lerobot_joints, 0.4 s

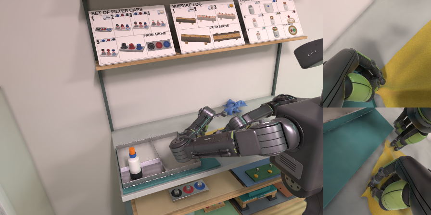R joints 76 -8 -96 93 -141 87 -87, 405 170 17, 0 1 -100, 98 19 0, 0, tips 18 48 121, 26 56 126, 2 48 122, -10 43 56, -22 42 51. L joints 59 45 -65 103 41 -70 50, 551 189 26, 2 0 -100, -99 10 -2, 0, tips 16 -57 115, 23 -49 122, 5 -43 116, -10 -41 62, -21 -39 57. Torso joints 404. Base. Camera -406 671 699, 88 -23 -41, -28 -95 -9
{"right_j1.pos": 75.8, "right_j2.pos": -7.5, "right_j3.pos": -95.8, "right_j4.pos": 92.8, "right_j5.pos": -141.5, "right_j6.pos": 87.5, "right_j7.pos": -87.3, "right_grip.pos": 0, "right_thumb_x.pos": 17.8, "right_thumb_y.pos": 48.4, "right_thumb_z.pos": 120.6, "right_index_x.pos": 26.0, "right_index_y.pos": 55.8, "right_index_z.pos": 125.6, "right_middle_x.pos": 2.4, "right_middle_y.pos": 48.3, "right_middle_z.pos": 121.9, "right_ring_x.pos": -10.3, "right_ring_y.pos": 43.2, "right_ring_z.pos": 56.0, "right_little_x.pos": -22.0, "right_little_y.pos": 41.9, "right_little_z.pos": 51.0, "left_j1.pos": 58.9, "left_j2.pos": 45.0, "left_j3.pos": -65.3, "left_j4.pos": 102.6, "left_j5.pos": 41.0, "left_j6.pos": -70.0, "left_j7.pos": 49.6, "left_grip.pos": 0, "left_thumb_x.pos": 15.6, "left_thumb_y.pos": -56.8, "left_thumb_z.pos": 115.4, "left_index_x.pos": 23.0, "left_index_y.pos": -48.9, "left_index_z.pos": 121.6, "left_middle_x.pos": 5.0, "left_middle_y.pos": -42.8, "left_middle_z.pos": 116.2, "left_ring_x.pos": -9.7, "left_ring_y.pos": -41.1, "left_ring_z.pos": 62.2, "left_little_x.pos": -21.0, "left_little_y.pos": -38.7, "left_little_z.pos": 56.9, "t1.pos": 404.2, "forward.pos": 0.0, "left.pos": 0.0, "turn_left.pos": 0.0}

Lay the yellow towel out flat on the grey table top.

{"right_j1.pos": 75.8, "right_j2.pos": -7.5, "right_j3.pos": -95.8, "right_j4.pos": 92.8, "right_j5.pos": -141.5, "right_j6.pos": 87.5, "right_j7.pos": -87.3, "right_grip.pos": 0, "right_thumb_x.pos": 18.9, "right_thumb_y.pos": 69.5, "right_thumb_z.pos": 108.8, "right_index_x.pos": 20.3, "right_index_y.pos": 39.6, "right_index_z.pos": 118.0, "right_middle_x.pos": 5.0, "right_middle_y.pos": 40.7, "right_middle_z.pos": 117.3, "right_ring_x.pos": -10.8, "right_ring_y.pos": 42.8, "right_ring_z.pos": 55.4, "right_little_x.pos": -21.4, "right_little_y.pos": 41.1, "right_little_z.pos": 51.3, "left_j1.pos": 58.8, "left_j2.pos": 45.4, "left_j3.pos": -65.1, "left_j4.pos": 103.3, "left_j5.pos": 40.7, "left_j6.pos": -70.3, "left_j7.pos": 50.1, "left_grip.pos": 42, "left_thumb_x.pos": 15.8, "left_thumb_y.pos": -19.3, "left_thumb_z.pos": 124.4, "left_index_x.pos": 25.0, "left_index_y.pos": -74.6, "left_index_z.pos": 125.2, "left_middle_x.pos": 6.0, "left_middle_y.pos": -77.8, "left_middle_z.pos": 124.8, "left_ring_x.pos": -9.7, "left_ring_y.pos": -41.0, "left_ring_z.pos": 65.3, "left_little_x.pos": -21.3, "left_little_y.pos": -39.1, "left_little_z.pos": 59.8, "t1.pos": 404.2, "forward.pos": 0.0, "left.pos": -0.2, "turn_left.pos": 0.0}
